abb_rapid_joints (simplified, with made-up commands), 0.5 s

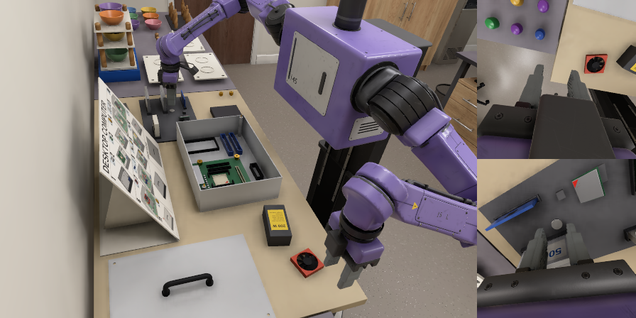R joints 52 97 102 110 -73 -76 57, 367 -489 57, 0 0 -100, 36 93 0, 32. L joints 138 130 51 140 -51 -146 71, 280 420 170, 0 0 -100, -7 -100 0, 40. Torso joints 786. Base. Camera 652 685 740, -35 -70 -62, -92 39 8
T_ROB_R: MoveAbsJ [52.3,97.2,102.1,110.2,-73.4,-76.2,57.2], v10, fine, tool0;
T_ROB_R: g_MoveTo 31.5;
T_ROB_L: MoveAbsJ [137.6,130.1,50.7,139.9,-50.6,-145.5,70.8], v10, fine, tool0;
T_ROB_L: g_MoveTo 39.8;
Set_torso [785.9];
Set_base [0.0,0.0,0.0];

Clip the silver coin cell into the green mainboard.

T_ROB_R: MoveAbsJ [50.8,93.2,98.3,106.2,-77.8,-70.3,55.6], v80, fine, tool0;
T_ROB_L: MoveAbsJ [137.6,130.0,50.6,139.9,-50.6,-145.5,70.9], v10, fine, tool0;
